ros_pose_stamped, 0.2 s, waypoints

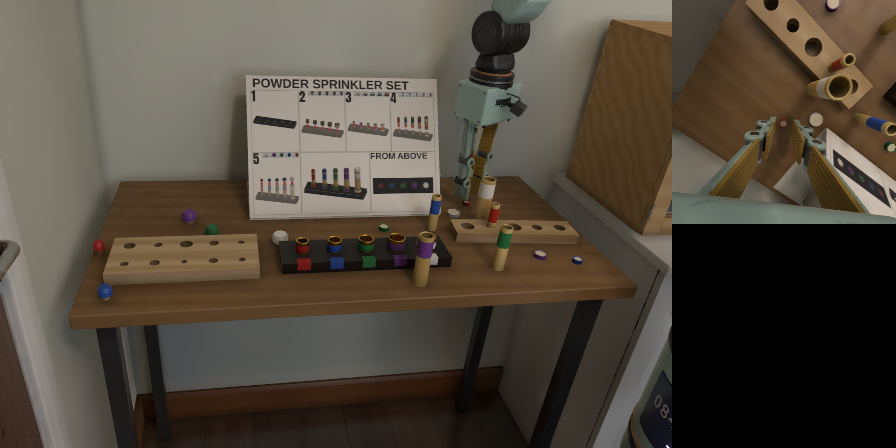R 282 -571 848, 0 0 -100, 87 50 0, 31. Base. Camera 808 509 1368, -18 -86 -48, -98 17 6
pose: {position: {x: 0.2818, y: -0.5712, z: 0.8485}, orientation: {x: 0.501, y: 0.866, z: 0.001, w: 0.002}}
gripper: {position: 0.0313}
base: {forward: 0.0000, left: 0.0000, turn_left: 0.000}

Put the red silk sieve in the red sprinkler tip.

pose: {position: {x: 0.2818, y: -0.5712, z: 0.8355}, orientation: {x: 0.501, y: 0.866, z: 0.000, w: 0.003}}
base: {forward: -0.0001, left: 0.0000, turn_left: 0.000}
